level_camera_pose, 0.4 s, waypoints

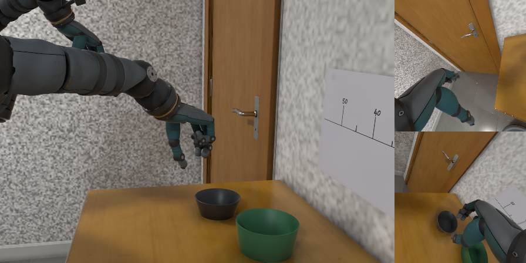R -8 202 734, 16 97 17, 66 -23 72, 39, tips 15 19 124, 23 73 125, 6 74 125, -10 40 66, -21 39 59. L -281 44 960, 0 100 0, -57 0 -82, 96, tips 15 12 123, 21 -106 124, 4 -106 125, -13 -107 122, -28 -104 102. Camera 351, 0 20 98, 100 -1 0
R498551434516597517566477572039t500500500i500500500m500500500r500500500l500500500 L430511490500600500443500418096t500500500i500500500m500500500r500500500l500500500

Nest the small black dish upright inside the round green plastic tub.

R502570435521595521567470568034t500503500m500499500r500501500l500500501
